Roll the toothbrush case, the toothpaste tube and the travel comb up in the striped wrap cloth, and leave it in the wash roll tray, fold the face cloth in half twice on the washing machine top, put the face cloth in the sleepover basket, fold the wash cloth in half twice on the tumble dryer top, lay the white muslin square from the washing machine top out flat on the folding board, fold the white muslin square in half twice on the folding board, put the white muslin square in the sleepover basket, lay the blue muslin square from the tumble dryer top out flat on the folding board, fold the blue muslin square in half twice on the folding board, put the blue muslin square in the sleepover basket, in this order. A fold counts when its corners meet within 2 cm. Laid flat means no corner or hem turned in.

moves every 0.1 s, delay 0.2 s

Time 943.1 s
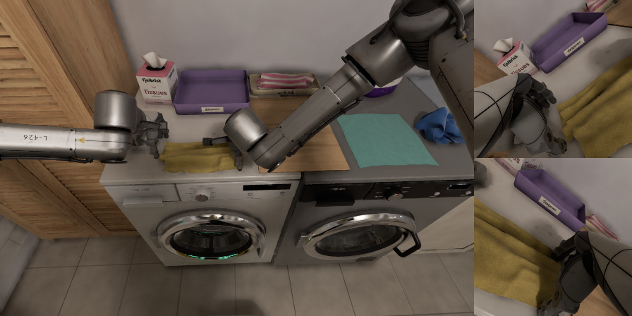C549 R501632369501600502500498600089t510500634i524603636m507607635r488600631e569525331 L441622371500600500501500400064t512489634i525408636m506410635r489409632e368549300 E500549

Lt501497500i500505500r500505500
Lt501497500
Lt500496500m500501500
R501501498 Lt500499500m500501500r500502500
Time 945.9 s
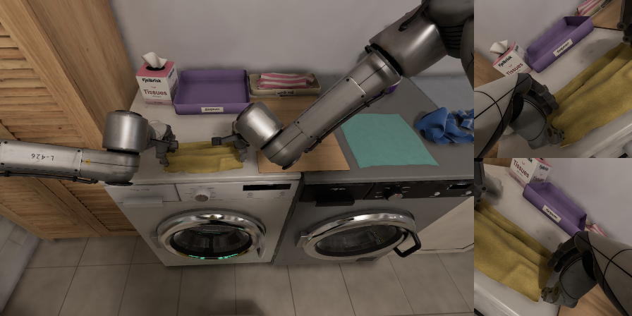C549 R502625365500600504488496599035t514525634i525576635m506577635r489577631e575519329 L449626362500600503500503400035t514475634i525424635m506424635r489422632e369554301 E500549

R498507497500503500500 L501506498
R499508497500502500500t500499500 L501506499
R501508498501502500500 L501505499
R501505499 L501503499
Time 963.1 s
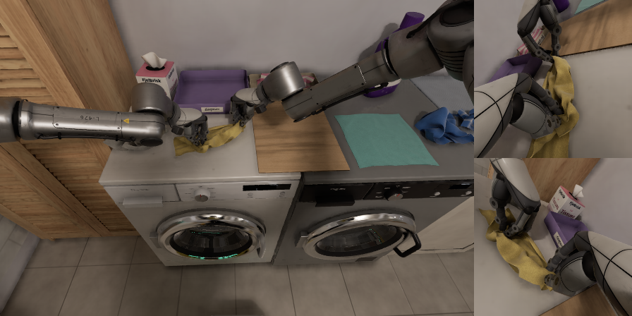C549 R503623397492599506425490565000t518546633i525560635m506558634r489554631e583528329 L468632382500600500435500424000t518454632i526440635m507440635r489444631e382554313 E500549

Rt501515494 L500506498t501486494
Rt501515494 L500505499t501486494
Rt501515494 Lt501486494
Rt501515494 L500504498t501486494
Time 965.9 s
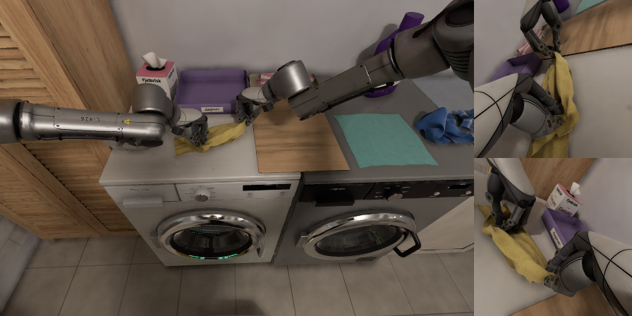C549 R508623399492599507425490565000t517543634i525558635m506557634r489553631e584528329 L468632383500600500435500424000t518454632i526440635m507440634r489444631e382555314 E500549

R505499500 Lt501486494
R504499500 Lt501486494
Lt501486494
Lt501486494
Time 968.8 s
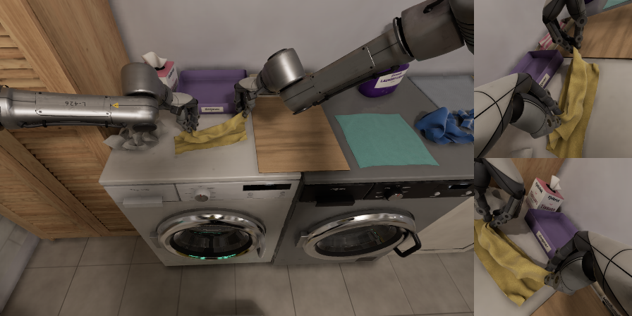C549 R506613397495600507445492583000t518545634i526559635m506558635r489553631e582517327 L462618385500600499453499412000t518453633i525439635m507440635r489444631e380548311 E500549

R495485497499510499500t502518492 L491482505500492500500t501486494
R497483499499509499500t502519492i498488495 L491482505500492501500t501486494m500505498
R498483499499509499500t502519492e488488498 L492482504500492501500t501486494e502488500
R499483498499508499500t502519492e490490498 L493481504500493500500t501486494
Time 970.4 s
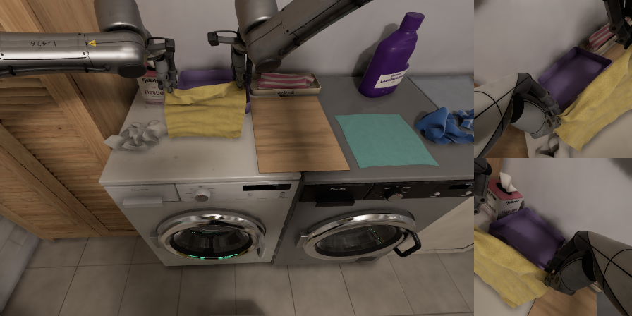C549 R502585397500600501489499599000t518544634i526557635m506557635r489552631e566492318 L452588394500600499491499400000t518453632i525439635m506440635r489444631e380532311 E500549

R501482500500503499500t502519492 L500479503500498501500t501486494e506488502
R501482500500503500500t502519492 L499479503500498501500t501486494
R501482499500503500500t502519492 L499479503500498500500t501486494
R502486499t502519492 L500484502500498500500t501486494
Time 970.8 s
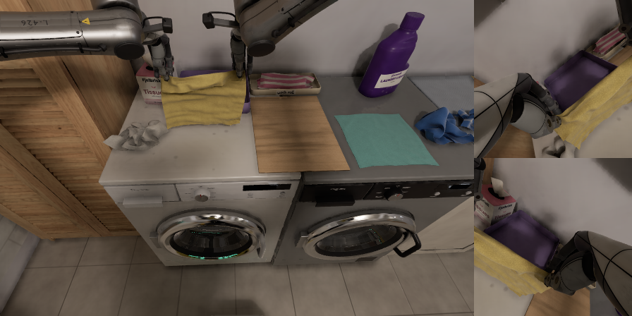C549 R502578397500600501495499600000t518544634i526557635m506557635r489552631e564488316 L451580396500600499495499400000t518453632i525439635m506440635r489444631e382527311 E500549

R501493499t502519492 Lt501486494
Rt502519492 Lt501486494
Rt502519492 Lt501486494
Rt502519492 Lt501486494
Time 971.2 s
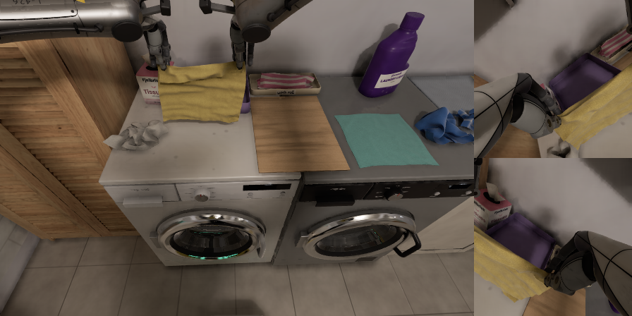C549 R502572398500600501497499600000t518544634i526557635m506557635r489552631e564486314 L450574397500600499498499400000t518453632i525439635m506440635r489444631e383524311 E500549

Rt502519492 Lt501486494
Rt502519492 Lt501486494
Rt502519492 Lt501486494
Rt502519492 Lt501486494
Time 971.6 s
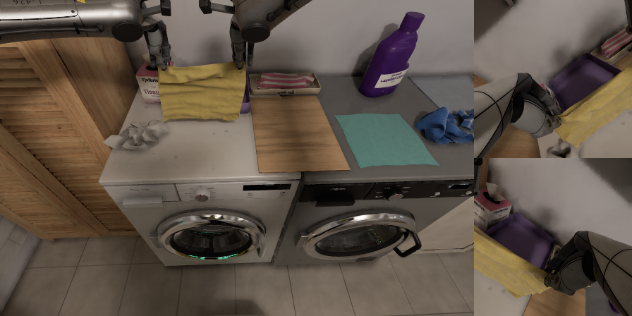C549 R502572398501600500497500600000t518544634i526557635m506557635r489552631e564486314 L450574397500600499498499400000t518453632i525439635m506440635r489444631e383524311 E500549

Rt502519492 Lt501486494
Rt502519492 Lt501486494
Rt502519492 Lt501486494
Rt502519492 Lt501486494
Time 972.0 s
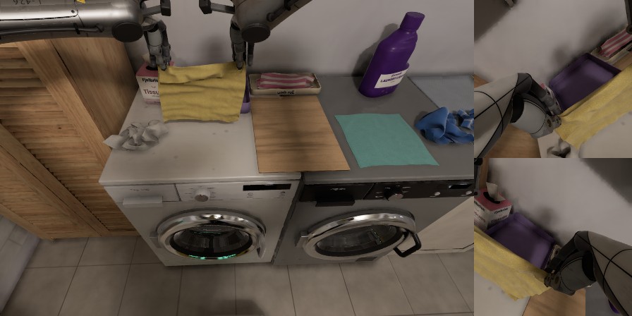C549 R502572398501600500497500600000t518544634i526557635m506557635r489552631e564486314 L450574397500600499498499400000t518453632i525439635m506440635r489444631e383524311 E500549

Rt502519492 Lt501486494
Rt502519492 Lt501486494
Rt502519492 Lt501486494
Rt502519492 Lt501486494
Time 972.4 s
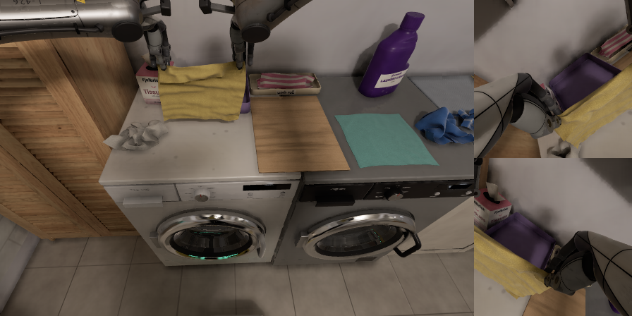C549 R502572398501600500497500600000t518544634i526557635m506557635r489552631e564486314 L450574397500600499498499400000t518453632i525439635m506440635r489444631e383524311 E500549

Rt502519492 Lt501486494
Rt502519492 Lt501486494
Rt502519492 Lt501486494
Rt502519492 Lt501486494
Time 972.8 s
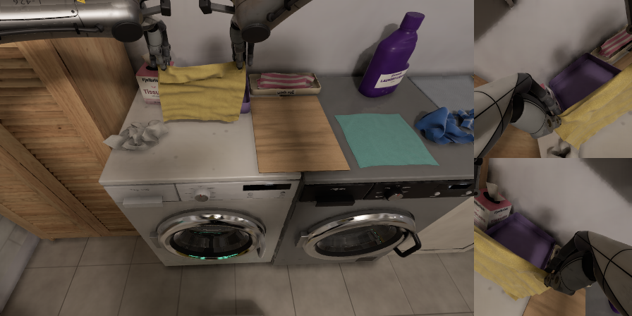C549 R502572398501600500497500600000t518544634i526557635m506557635r489552631e564486314 L450574397500600499498499400000t518453632i525439635m506440635r489444631e383524311 E500549

Rt502519492 Lt501486494
R502499503501500500500t502519492 L501498502501500500500t501486494
R502498511503501500500t502519492e494506505 L501496510504500500500t501486494
R501497518505501501500t502519492e492508506 L501495518506499500500t501486494
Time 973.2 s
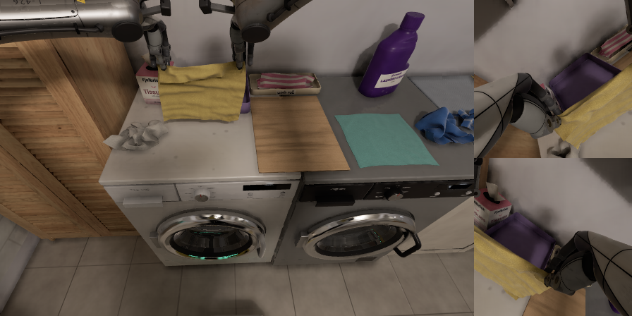C549 R502572398501600501497499600000t518544634i526557635m506557635r489552631e564486314 L450574397500600499498499400000t518453632i525439635m506440635r489444631e383524311 E500549

R500496521506501501500t502519492 L500495521506499500500t501486494
R501496521506501500500t502519492 L501494521506499500500t501486494
R502496521507501500500t502519492 L502493520507499500500t501486494
R501496520507501501500t502519492 L502494519507499500500t501486494
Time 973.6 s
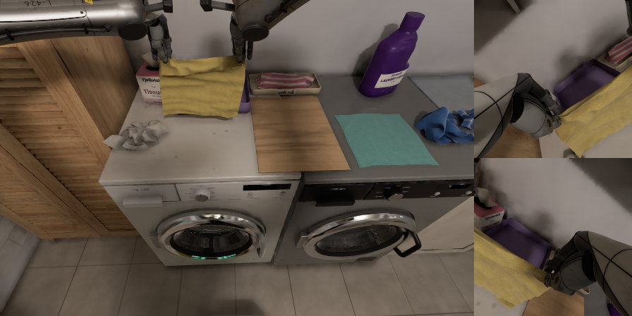C549 R502571406500600507499493600000t518544634i526557635m506557635r489552631e562488316 L450572406500600506499506400000t518453632i525439635m506440635r489444631e385525313 E500549

R500497520507501501500t502519492e500519512 L501496520507499500500t501486494
R500498520507500500500t502519492e502522513 L501498521507499500500t501486494
R502501521507500500500t502519492e500521512 L501500521508500500500t501486494
R502502521508500501500t502519492e496518510 L501501521508500500500t501486494
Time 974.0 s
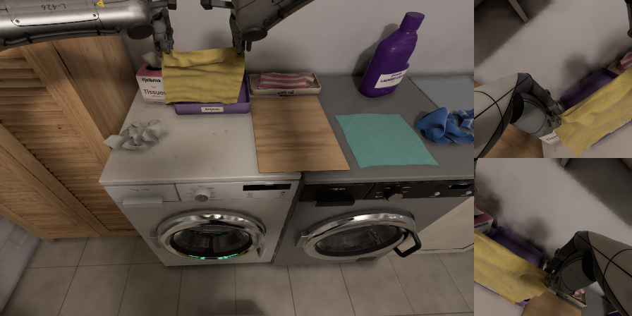C549 R502570416500599516500484599000t518544634i526557635m506557635r489552631e561493319 L450570415500599515500515401000t518453632i525439635m506440635r489444631e388528316 E500549

R501501520508500501500t502519492e495518509 L500501521508500500500t501486494
R501504517507500500500t502519492 L501504518507500500500t501486494
R501510512505500500500t502519492 L501508513506500500500t501486494
R501516507t502519492 L501514508t501486494
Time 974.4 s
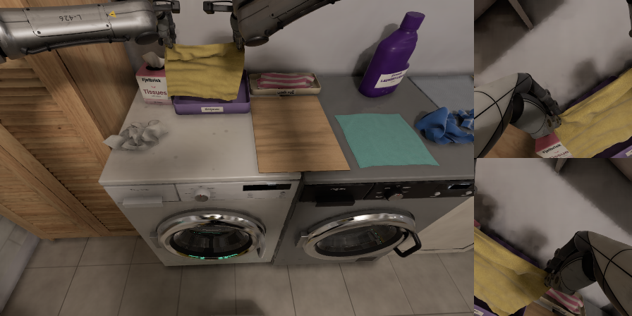C549 R502571425500597526500474597000t518544634i526557635m506557635r489552631e560499323 L450571425500597525500525403000t518453632i525439635m506440635r489444631e391531318 E500549

R501519504502500501500t502519492 L502519505t501486494e506511505
R501520499t502519492 L502519500t501486494
R502516492499500500500t502519492 L501516493499500500500t501486494
R502512485497500500500t502519492 L500512486498500500500t501486494
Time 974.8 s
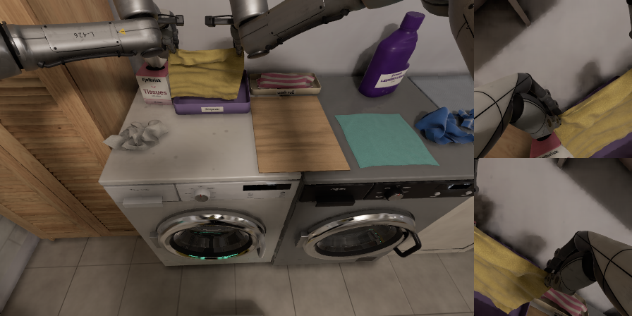C549 R502578429500596530500470596000t518544634i526557635m506557635r489552631e560506326 L451578429500596529500529404000t518453632i525439635m506440635r489444631e393536320 E500549

R501508480496500500500t502519492e501497499 L500508480497500500500t501486494
R501507477496500500500t502519492e501495498 L501506478496500500500t501486494
R501507477495500500500t502519492 L501507478495500500500t501486494
R502509478494500500500t502519492 L501508478494500500500t501486494
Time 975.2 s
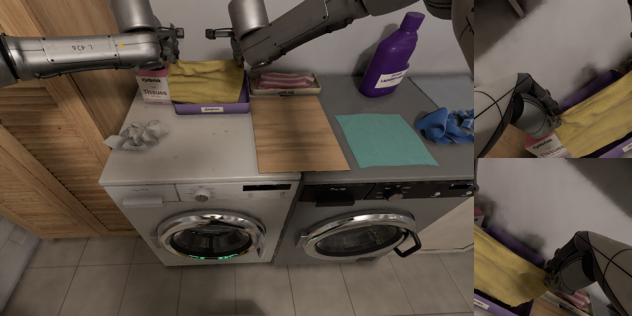C549 R502584423500597526500474597000t518544634i526557635m506557635r489552631e561507326 L450583423501597526500526403000t518453632i525439635m506440635r489444631e390538318 E500549

R501508479494500500500t502519492 L501509479494500501500t501486494
R501508479495500500500t502519492 L501509478494500501500t501486494
R501507479495500500500t502519492e500496498 L500508478494500500500t501486494
R502508478494500500500t502519492 L501508478494500500500t501486494
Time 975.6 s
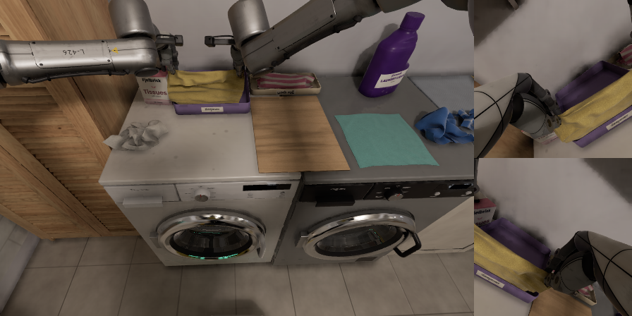C549 R502588414500598518500482598000t518544634i526557635m506557635r489552631e563504325 L450587414500598518500518402000t518453632i525439635m506440635r489444631e386538316 E500549

R501509478494500500500t502519492 L501508478494500500500t501486494
R501510479494500500500t502519492 L501509479494500500500t501486494e498497498
R501511480494500500500t502519492 L501510480495500500500t501486494
R501511480494500500500t502519492 L502511480494500500500t501486494
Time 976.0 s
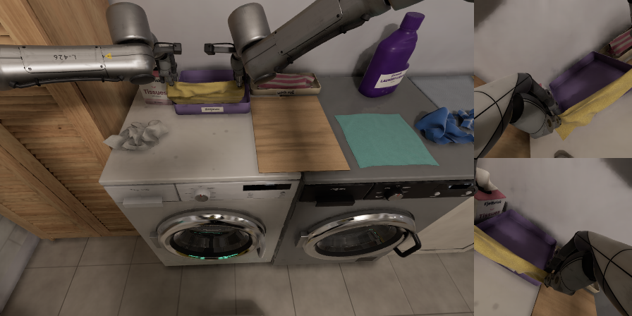C549 R502592405500599511500489599000t518544634i526557635m506557635r489552631e565502324 L450591405500599510500510401000t518453632i525439635m506440635r489444631e383537314 E500549

R501512480494500500500t502519492 L501511481494500500500t501486494
R502511481494500500500t502519492e497500501 L501511481494500500500t501486494
R502512481494500500500t502519492 L501512480494500500500t501486494
R501512481494500500500t502519492 L501512480494500500500t501486494
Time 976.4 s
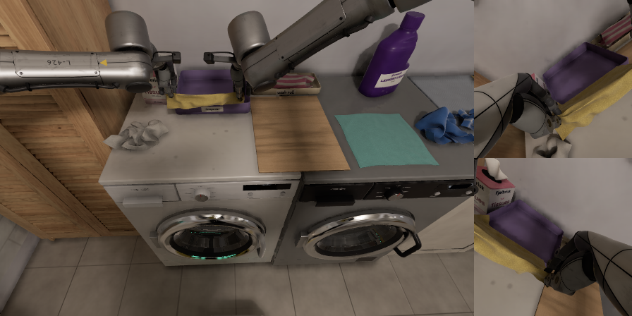C549 R502597396500600502500498600000t518544634i526557635m506557635r489552631e566502323 L450596397501600502500502400000t518453632i525439635m506440635r489444631e381537312 E500549

R501513481494500500500t502519492 L501513481494500500500t501486494
R501513482494500500500t502519492 L501513482493500500500t501486494
R501514482493500500500t502519492 L501514483493500501500t501486494
R501515482493500500500t502519492 L501514483493500501500t501486494
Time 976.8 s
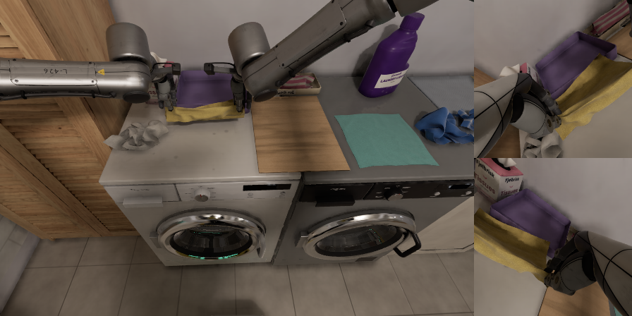C549 R502603389500600494500506600000t518544634i526557635m506557635r489552631e566502324 L450602389501600494500494400000t518453632i525439635m506440635r489444631e379538311 E500549

R501514482493500500500t502519492 L501514483493500500500t501486494
R501514483493500500500t502519492e495505503 L501514483493500500500t501486494
R501514484492500500500t502519492 L501514483492500500500t501486494
R501514484491500500500t502519492 L501515484491500500500t501486494
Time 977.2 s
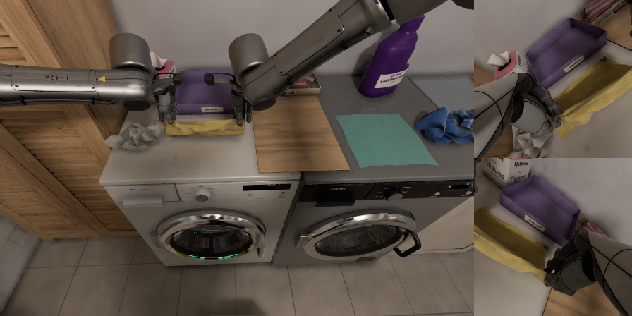C549 R502609381500599484500516599000t518544634i526557635m506557635r489552631e566504324 L450609381500599484500484401000t518453632i525439635m506440635r489444631e379539311 E500549

R502515484490500500500t502519492 L501515485490500500500t501486494e506501505
R502516485490500500500t502519492 L501515486489500500500t501486494
R501515486489500500500t502519492 L502514486489501500500t501486494
R500514486489500500500t502519492 L501514485489501500500t501486494
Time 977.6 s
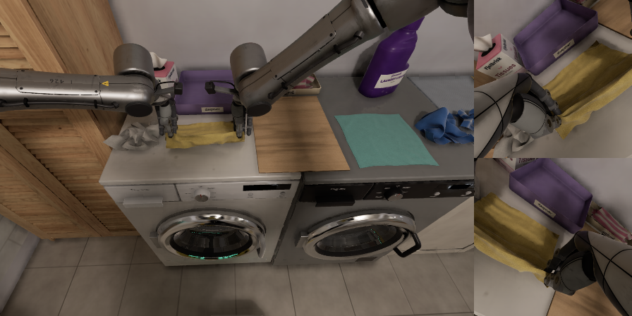C549 R502616374500596471500529596000t518545634i526557635m506557635r489552631e565506326 L450616374501596471500471404000t518453632i525439635m506440635r489444631e379540311 E500549

R501514486489500500500t502519492 L500514486489500500500t501486494
R501511488491500500500t502519492 L501511489491500500500t501486494
R501505494t502519492 Lt501486494
R501501498t502519492 Lt501486494
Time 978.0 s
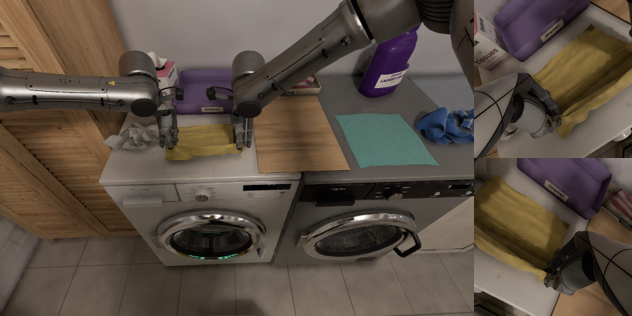C549 R502622368499590456500544590000t518545634i526557635m506557635r489552631e565511328 L450622368501590456500456410000t518453632i525439635m506440635r489444631e381542313 E500549

Rt502519492 Lt501486494
Rt502519492 Lt501486494
Rt502519492 Lt501486494
Rt502519492 Lt501486494
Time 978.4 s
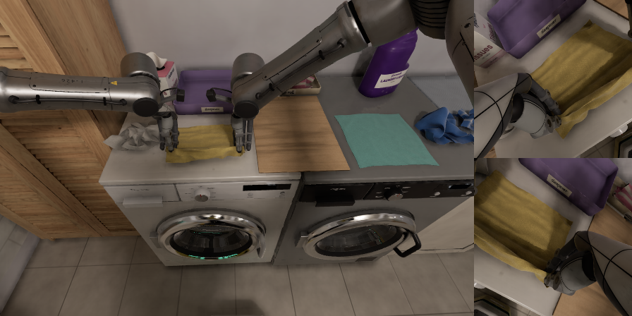C549 R502623368500589454500546589000t518545634i526557635m506557635r489552631e565513328 L451623367501589454499454411000t518453632i525439635m506440635r489444631e382542313 E500549

R501500498t502519492 L501500499t501486494
R501503498501500499500t502519492 L500503498501499501500t501486494
R502505497502499499500t502519492e494502501 L500505497t501486494
R502505497t502519492 L500506497502500500500t501486494
R502505498503500500500t502519492 L501505497503500500500t501486494
R502505498506500500500t502519492 L501505497505500500500t501486494
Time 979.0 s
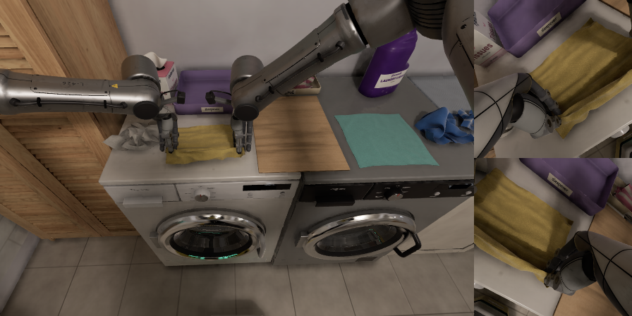C549 R502624367501589455500545589000t518545634i526557635m506557635r489552631e563513328 L450624367500589454501454411000t518453632i525439635m506440635r489444631e382543313 E500549

R502504497508500500500t502519492 L501504497507500500500t501486494
R501503497509500500500t502519492 L500504497509500500500t501486494
R501504497510500500500t502519492 L500503497510500500500t501486494
R502504497510500500500t502519492 L501504497511500500500t501486494
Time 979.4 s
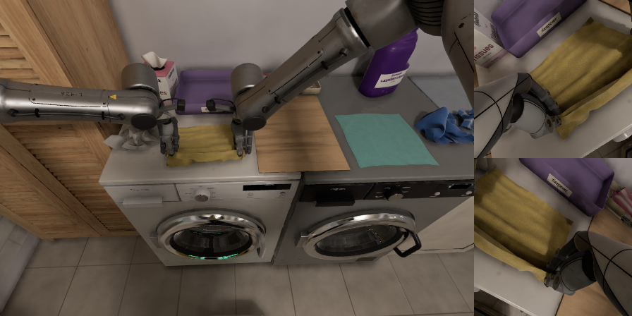C549 R502627367501592462500538592000t518545634i526557635m506557635r489552631e563512328 L450627367500592461500461408000t518453632i525439635m506440635r489444631e380545312 E500549

R502504497510500501500t502519492e504506502 L501503497511500500500t501486494
R502503497510500501500t502519492 L501503497510500500500t501486494
R501503496510500500500t502519492 L501502497510500500500t501486494
R501502497510500500500t502519492 L501502497510500500500t501486494
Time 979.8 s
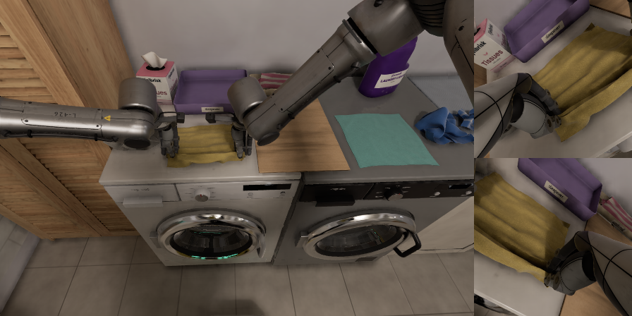C549 R503629367501597476500524597000t518545634i526557635m506557635r489552631e564512328 L450628367500597475500475403000t518453632i525439635m506440635r489444631e376549309 E500549

R501502497510500501500t502519492 L501502497511500500500t501486494e497509496
R501502497510500501500t502519492 L501502497511500500500t501486494
R501502497509500500500t502519492 L501501498508500500500t501486494
Rt502519492 L500501498504500500500t501486494
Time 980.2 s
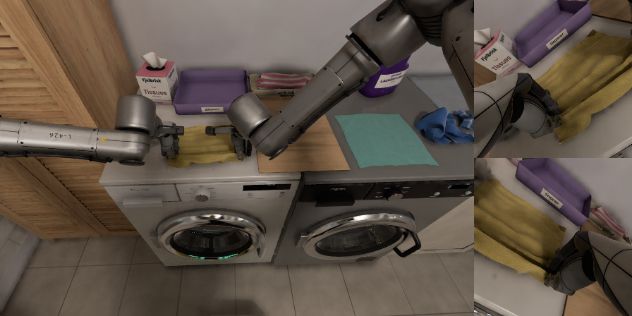C549 R503630367501600490500510600000t518545634i526557635m506557635r489552631e567517329 L450630367500600490500490400000t518453632i525439635m506440635r489444631e374553306 E500549

Rt502519492 Lt501486494
Rt502519492 Lt501486494
Rt502519492 Lt501486494
Rt502519492 Lt501486494
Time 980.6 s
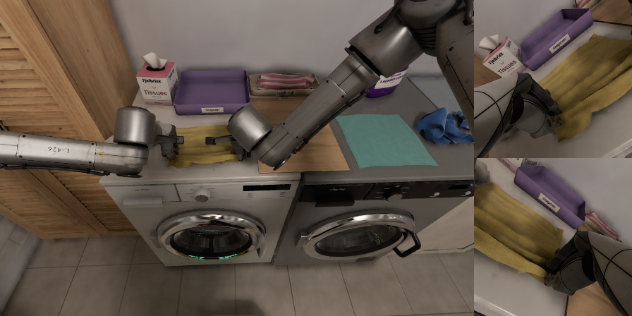C549 R503631367501600498500502600000t518545634i526557635m506557635r489552631e567520330 L450631367500600498500498400000t518453632i525439635m506440635r489444631e372555304 E500549

R501500499t502519492 L501500499t501486494
R501502499t502519492 L501502499t501486494
R501503499t502519492 L501503499t501486494
R501503499t502519492 L501504499t501486494
R501503499t502519492 L501503499t501486494
R501503499t502519492 L501503499t501486494
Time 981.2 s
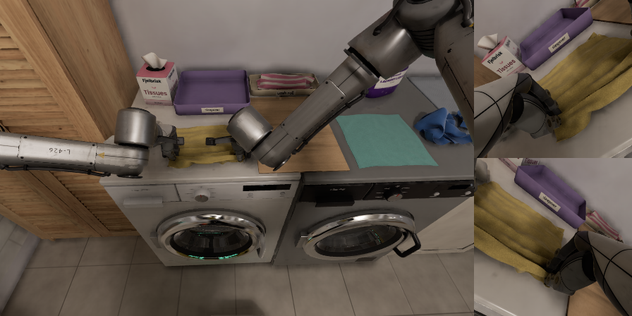C549 R503632367501600498500502600000t518545634i526557635m506557635r489552631e567520330 L450632367500600498500498400000t518453632i525439635m506440635r489444631e373556304 E500549

Rt502519492 Lt501486494
Rt502519492 L500503499t501486494
Rt502519492 L500502499t501486494
Rt502519492 Lt501486494
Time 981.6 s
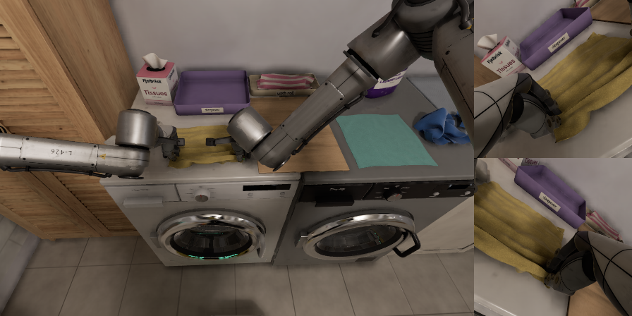C548 R502632367501600499500501600000t518545634i526557635m506557635r489552631e567521331 L450632367500600498500498400000t518453632i525439635m506440635r489444631e373557305 E500549

Rt502519492 Lt501486494
Rt502519492 Lt501486494
Rt502519492 Lt501486494
R501502500t502518493i497490496r500501500 L500502500t501488495
R501502502501500500500t501509497i498496498m500499499r500505500 L501502502501500501500t500495498i499506498m500502499r500497500
R501502504t500500499i499501500m500502500r500508500 L501502504502500501500t499505501i500499499m500497500r500493500
R501502505501500500500t499493500i500507500m500507500r500511500 L500502505503500500500t498510502i500496500m500495501r500492500
R501502505501500500500t499496500i500503500m500504500r500505500 L500501505r500494500
R501501505502500500500t499493501i500507501m500507501r500505500 L500501505502499500500t498511501i500492501m501494501r500494500
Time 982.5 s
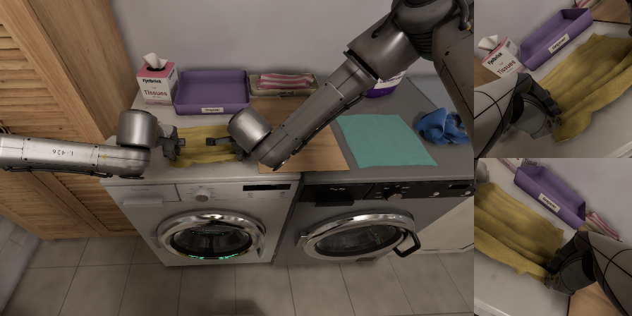C548 R502632368501600500499500600000t517544634i525558635m506558635r489556631e567521331 L451632368500600500500500400000t518455633i525440635m506439635r489441631e373557305 E500549

R501501505t499495501i500505501 L501501504m501495501
R500502504t499491500i500509500m500506500r500506500 L501502503t498510500i500495500m501493500r500495500
R500502503t499495500i500505500m500502500r500503500 L501502503t499508501i500498500m500497500r500498500
R501502502t499493500i500505500m500504500r500505500 L500501502499500501500t498510501i500497500m500495500r500496500
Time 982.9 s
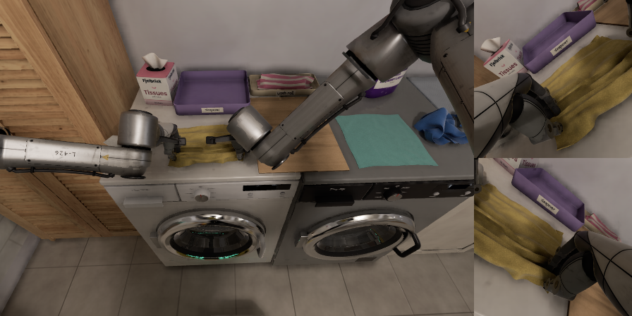C549 R502632371501600501499499600011t516537634i525564636m506565636r489564631e567522331 L451632371500600502501502400016t516465634i525433635m507433635r489433631e373558305 E500549

R501501502i500502500r500503500 L500501502t498509501i500497500r500496500
R500501503t499491500i500505500m500507500r500506500 L501502502500500500500t498510501i500496500m500496500r500495500
R500501503t499493500m500505500r500503500 L501502502i500497500
R500501502t499491500i500505500m500507500r500505500 L501502501t498509500i500496500m500497500r500496500
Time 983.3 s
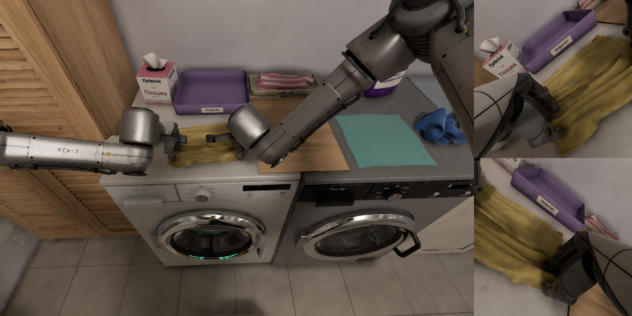C549 R502632372501600501499499600022t515531634i525570635m506569635r489569631e567522331 L451632372500600501501501400027t515472634i525429635m507428635r489429631e374558306 E500549

R501501502 L501501501i500496500m500497500r500496500
R501501503t499491500i500507500m500508500r500506500 L501501501500500500500t498510500i500496500m500496500r500496500
R501501502t499491500i500508500m500508500r500506500 L501501501i500497500
Ri500508500m500507500r500505500 Lt499505500
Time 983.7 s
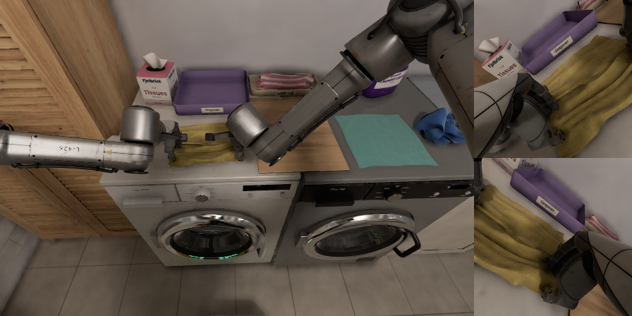C549 R502632373501600501499499600036t514523633i525575635m506576635r489575631e567523331 L451632373500600501501501400037t514478634i525424635m507424635r489423631e374558306 E500549

R501501500499500500500t499495501m500505500 L501501500t500502500
Rt500502500i500499500m500501500r500498500 Lt500493500i500502500m499501500r500504500
Rt501510500i500495500m500497500r500495500 Lt501487499i500505499m499503499r500506500
Rt501518498i500491499m500494500 Lt502481498i500508499m500504499
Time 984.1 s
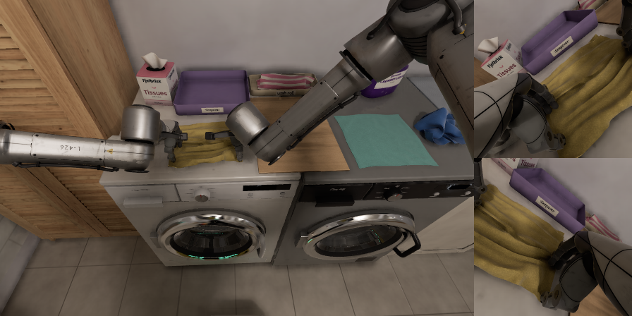C549 R502632374501600501499499600050t513517633i525582635m506584635r489581631e567523331 L451632373500600501501501400045t513483634i525422635m507422635r489421631e375558307 E500549

Rt501520496i499489498m500493499 Lt501486498m500504499r500503500
Rt501512498i499492499r500497500 Lt500494499m500503500r500503500
Rt499504500i500496500m500496500r500496500 Lt499500500m500503500r500504500
Rt498497502i500500501r500496500 Lt499503501i500500501m500502501r500504500
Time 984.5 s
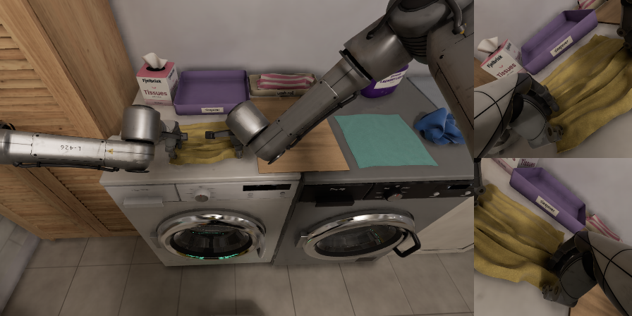C549 R502632374501600500499500600027t516533632i524573634m506578634r489576631e566523331 L451632373500600501501501400023t516467632i525429634m506426634r489427631e375558307 E500549

Rt498496501m500498501r500496500 Lt499504501r500503500
Rt499497501m500498501r500496500 Lr500502500
Rt499497501i501500501 Lm500501500r500502500
Rt499497501i501501501r500498500 Lt499502501r500502500
